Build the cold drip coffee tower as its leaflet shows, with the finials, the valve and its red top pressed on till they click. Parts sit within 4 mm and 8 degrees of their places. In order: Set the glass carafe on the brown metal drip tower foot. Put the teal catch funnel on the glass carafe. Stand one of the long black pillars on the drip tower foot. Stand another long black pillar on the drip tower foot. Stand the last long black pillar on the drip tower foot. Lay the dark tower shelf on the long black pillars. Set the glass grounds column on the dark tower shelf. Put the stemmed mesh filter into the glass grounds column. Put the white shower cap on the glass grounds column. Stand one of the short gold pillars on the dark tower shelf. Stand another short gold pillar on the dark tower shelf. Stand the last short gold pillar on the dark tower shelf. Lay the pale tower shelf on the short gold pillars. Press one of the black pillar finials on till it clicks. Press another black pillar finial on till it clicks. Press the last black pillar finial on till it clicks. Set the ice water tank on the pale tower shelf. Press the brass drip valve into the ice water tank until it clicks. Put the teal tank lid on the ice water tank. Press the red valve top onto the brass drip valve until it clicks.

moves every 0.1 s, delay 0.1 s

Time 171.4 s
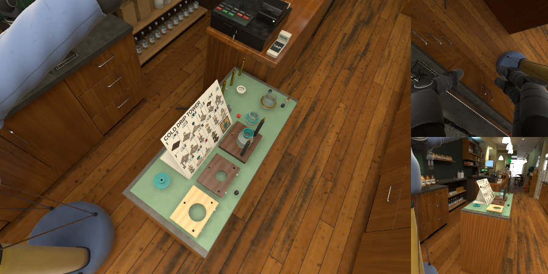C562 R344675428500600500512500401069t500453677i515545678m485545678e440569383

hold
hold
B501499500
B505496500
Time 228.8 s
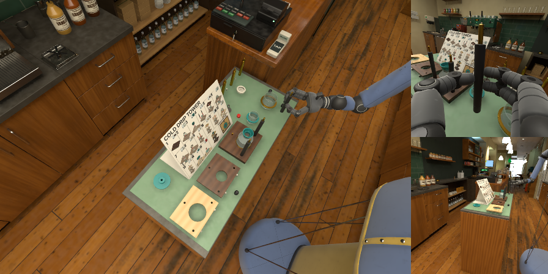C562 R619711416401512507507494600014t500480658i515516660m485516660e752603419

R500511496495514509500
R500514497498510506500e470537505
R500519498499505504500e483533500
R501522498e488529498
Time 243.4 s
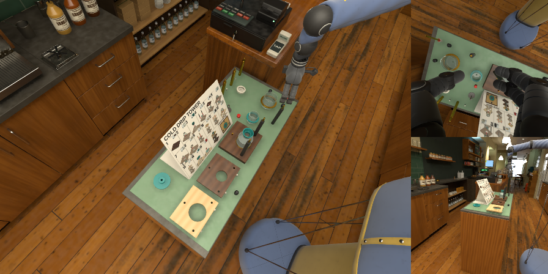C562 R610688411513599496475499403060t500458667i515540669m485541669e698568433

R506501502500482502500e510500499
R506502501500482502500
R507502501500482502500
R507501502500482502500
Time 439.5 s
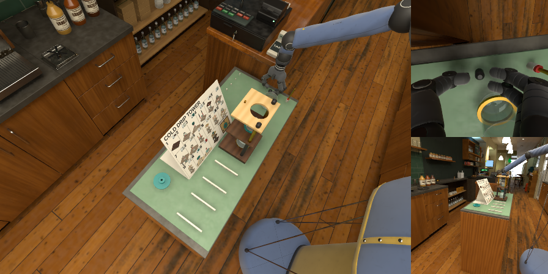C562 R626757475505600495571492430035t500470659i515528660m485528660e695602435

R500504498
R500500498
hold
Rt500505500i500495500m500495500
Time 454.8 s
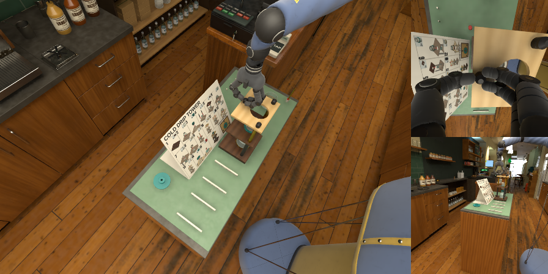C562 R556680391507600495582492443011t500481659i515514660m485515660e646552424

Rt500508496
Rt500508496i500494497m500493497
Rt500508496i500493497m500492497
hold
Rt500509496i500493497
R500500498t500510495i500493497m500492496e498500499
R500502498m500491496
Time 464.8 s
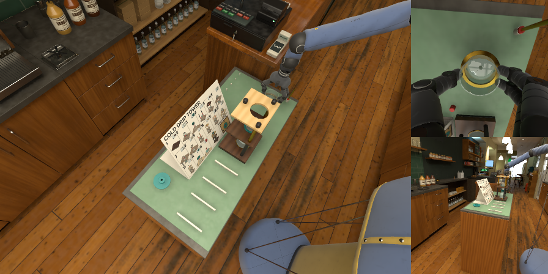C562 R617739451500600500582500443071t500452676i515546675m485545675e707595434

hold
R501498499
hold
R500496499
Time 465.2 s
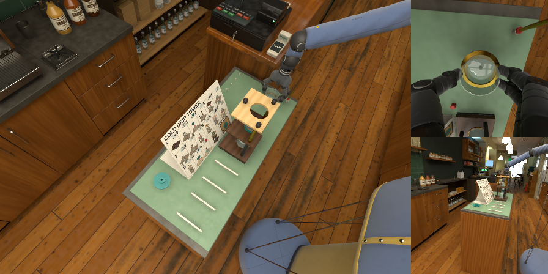C562 R617738450500600500582500443071t500452676i515546675m485545675e708594434

R500487498
R501475498
R501463498
R500453498
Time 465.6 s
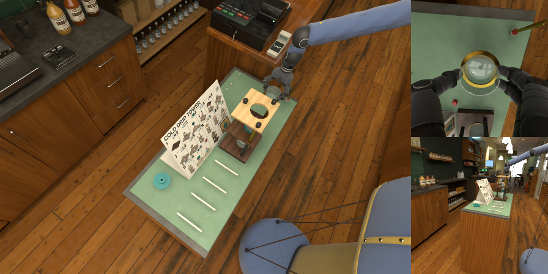C562 R617731450500600500582500443071t500452676i515546675m485545675e710592434

R499448498e510484498
R499446499i500489499m500490499e508482498
R499444499e507484498
R499444498e505487498
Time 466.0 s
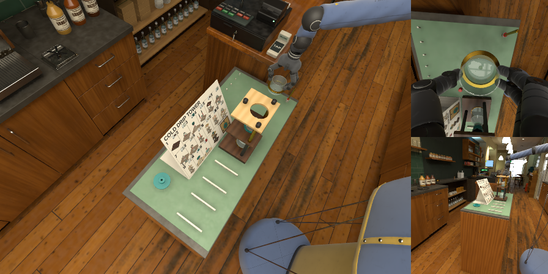C562 R617708450499600500582501443071t500452676i515546676m485545675e716586433

R499445498e505486498
R499446497e503486498
R497453494
R495461491
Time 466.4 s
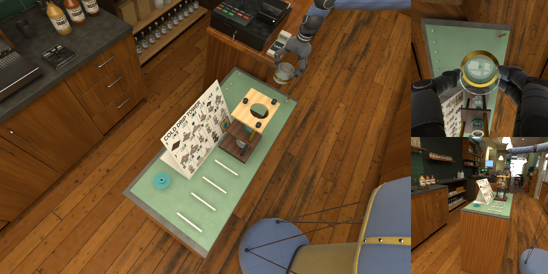C562 R616685450499600500582501443071t500452676i515546676m485546675e721579431

R493465488e492485500
R488463481500497499500e489474499
R483461471501493500500e486468498
R479466463501491500500e482465497
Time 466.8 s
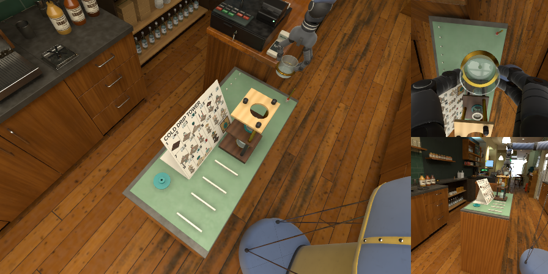C562 R612670443499600501584501446071t500452676i515546676m485546675e718571431

R476472458500490500500e477469498
R474478456500490500500e473466496
R473483456500491501500e473470496
R473483455500491501500e472479497
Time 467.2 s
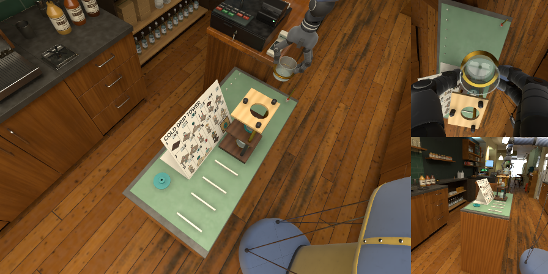C562 R600659426499600502591502459071t500452676i515546676m485546675e709556429

R474483455500491501500e471483497
R474484455499490501500e470484496
R473484454499490501500e469485496
R473484455500491501500e467485495
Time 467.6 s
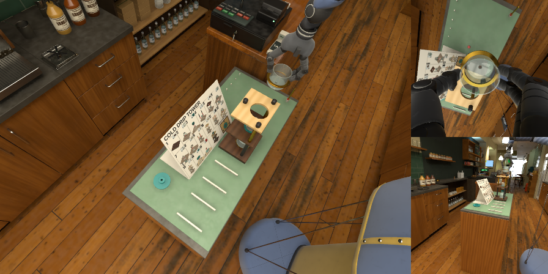C562 R588652407497600502596503472071t500452676i515546676m485546675e695545428

R473485454500491501500e467485494
R473492454500490501500e465489494
R475503456500489501500e464495494
R480519467499492501500e469506498
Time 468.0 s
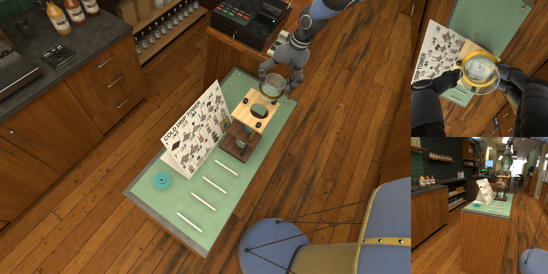C562 R576648387496600503599504487071t500452676i515546676m485546675e678537425

R488532480e477516503
R496531490
R500523496
R502511499
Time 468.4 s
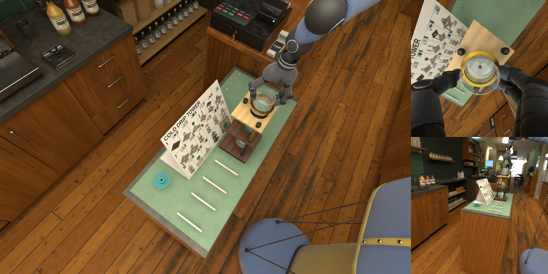C562 R570661380496600502600504492071t500452676i515546676m485546675e665540424

hold
hold
hold
R501501498
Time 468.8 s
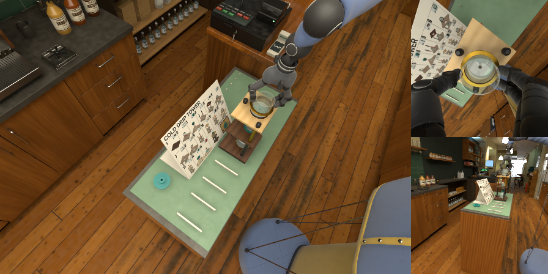C562 R571663380495600502600505492071t500452676i515546676m485546675e665543425

R502503498
R502501499
hold
hold
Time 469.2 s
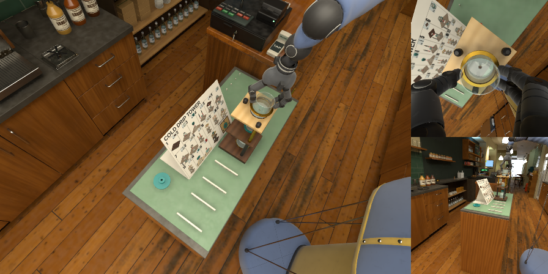C562 R571664380495600502600505492071t500452676i515546676m485546675e665543426

hold
R500498498500500498500
R499498498500500497500
hold
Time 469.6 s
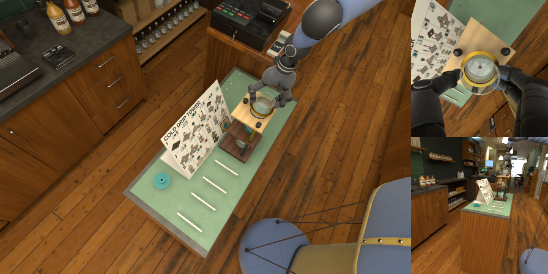C562 R571664380497600502600503492071t500452676i515546676m485546675e664543425

hold
hold
R501497498
hold
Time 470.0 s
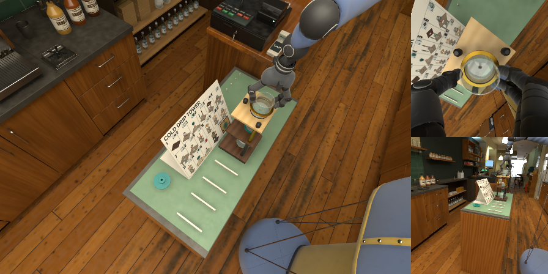C562 R571664380498600502600502492071t500452676i515546676m485546675e663543425

R500500498
R500504499
R501505499
hold
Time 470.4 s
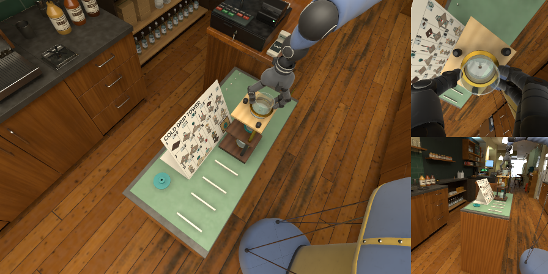C562 R571666380498600502600502492071t500452676i515546676m485546675e663544425

hold
hold
R500503498
R500509498
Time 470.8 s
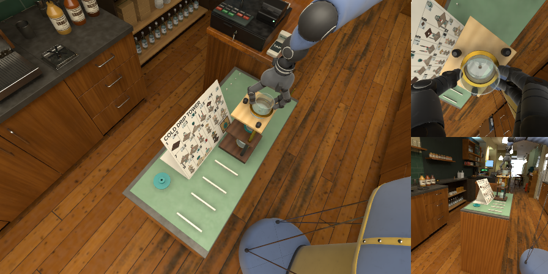C562 R571666380498600502600502492071t500452676i515546676m485546675e663544425

R500511498e496506501
R500509498
R500504498500500500500
hold
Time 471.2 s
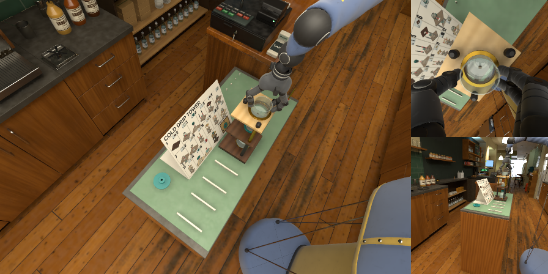C562 R571672380498600502600502492071t500452676i515546676m485546675e661546426

hold
hold
Rt500508499i500495500m500494500
Rt500499500i500499500m500499500
Rt500498500i500501502m500501502
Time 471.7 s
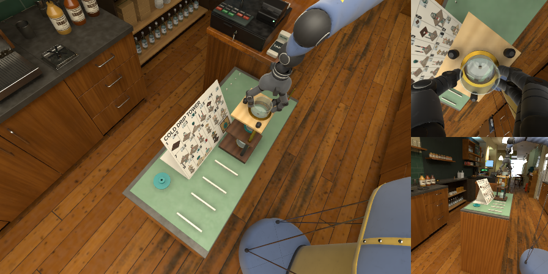C562 R571671380498600502600502492072t500452676i515546676m485546675e661546426

Rt500497500i500503502m500503503
R500498498t500497501i500504502m500504503
Rt500493501i500508501m500508502
Rt500492500i500509500m500509500
Ri500507500m500507500
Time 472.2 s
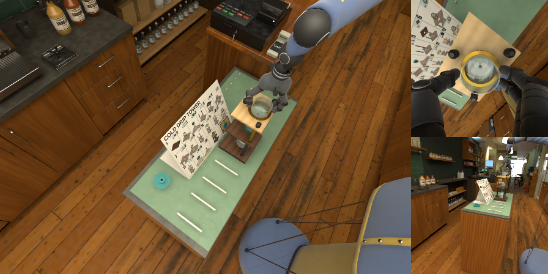C562 R571671380498600502600502492084t500446677i515553678m485553678e661546426

hold
R501496498i500501500m500501500
R501486498
R502476500m500499500
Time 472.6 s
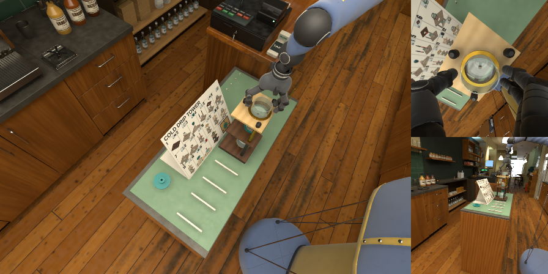C562 R571670380498600502600502492094t500441677i515557678m485558678e661546426

R507467505
R515467513500502500500t500505500i500495500m500495500e529489500
R526484523500505499500e539501506
R533505530500507499500i500495500m500495500e542515510
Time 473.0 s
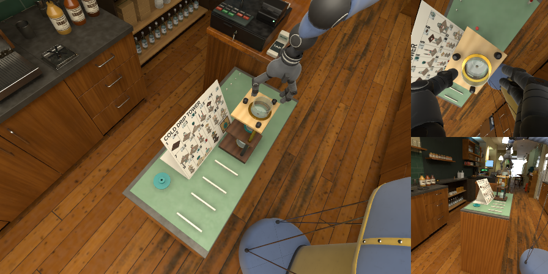C562 R576658385498600502599503489089t500443677i515555678m485555678e670541425

R533517533500508499500t500505500i500495500m500495500e542522511
R532522532500507499500t500502500i500498500m500498500e540524510
R532523530500506500500e539524507
R532522529500506500500t500505499i500495499m500495499
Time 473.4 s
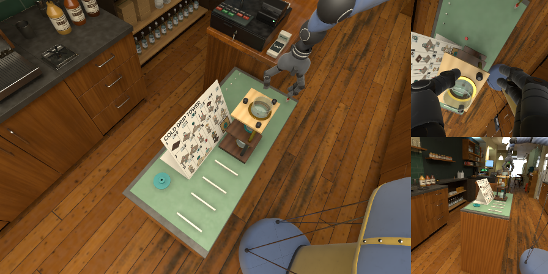C562 R591666400499600501598502479080t500448677i515551678m485551678e688549429

R533522530501507500500
R533523531501507499500t500509492i500490490m500490490
R532523531500506499500i500493493m500494493e537523501
R532523531500506500500t500505492i500495492m500495492e538523499
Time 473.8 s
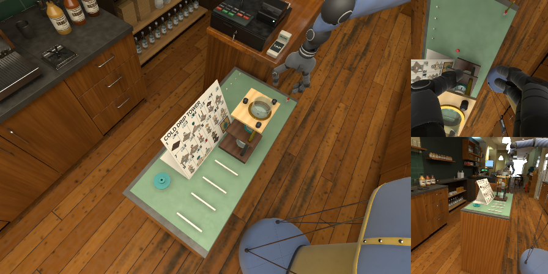C562 R606677414499600500595501469064t500455672i515542673m485542673e706560431

R532522530501507500500t500504493i500496493m500496493e537524498
R532522530501507499500t500508490i500496492m500496492e534523497
R532522530501506500500t500507492i500496492m500496492e532523495
R532522531501506500500t500506495i500496495m500496495e532521494
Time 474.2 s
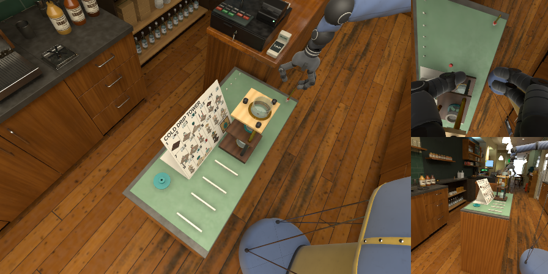C562 R621688428499600500591500459050t500464662i515536663m485536663e722570430

R532522532501506500500t500505499i500495498m500495498
R532522531501506500500t500505500i500495500m500495500
R533523531501507499500t500505500i500495500m500495500
R531523529500507499500t500505500i500495500m500495500
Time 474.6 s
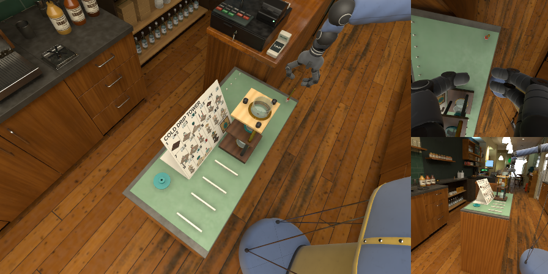C562 R636699443499600500587500451038t500470658i515531660m485531660e736579426

R529527528500507500500t500506500i500495500m500495500e517512494
R525532524501506500500t500503500i500495500m500495500
R517535516i500495500m500495500
R510535509t500501500i500496500m500496500
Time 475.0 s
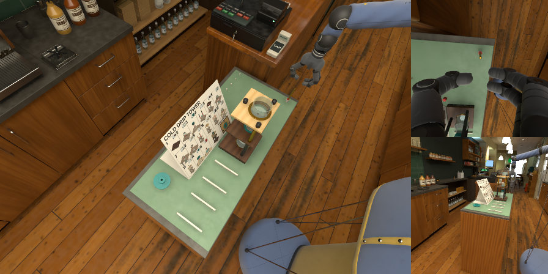C562 R648713454500600499582499443027t500475658i515525660m485525660e743585424

R504528503t500497500i500499500m500499500
R501517499t500501499i500498499m500498499e497507502
R500507498t500499500i500499500m500499500
Rt500503499i500497499m500497499
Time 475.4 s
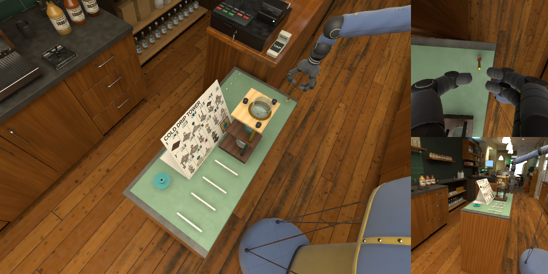C562 R650724456501600499582499443025t500475658i515522660m485522660e740587425

Rt500500501i500499500m500499500
Rt500502500i500499500m500499500
Ri500501501m500501501
Rt500501500
Ri500501500
